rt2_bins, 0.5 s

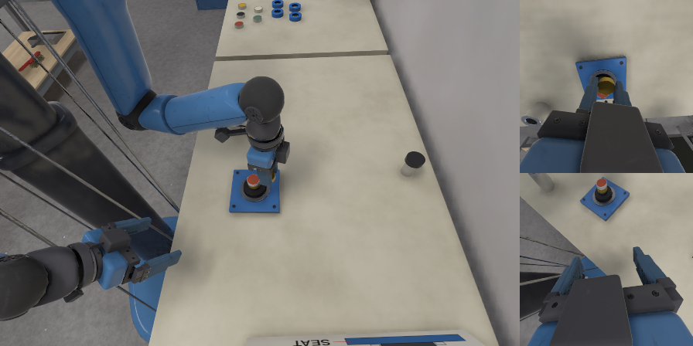R 237 24 127, 4 70 -71, 100 -5 0, 94. L 302 292 106, 1 0 -100, 34 -94 0, 31. Base. Camera 540 35 634, -40 39 -83, 76 64 -7

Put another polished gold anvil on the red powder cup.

0 128 128 128 128 128 128 0 99 118 117 128 128 128 187 128 128 128
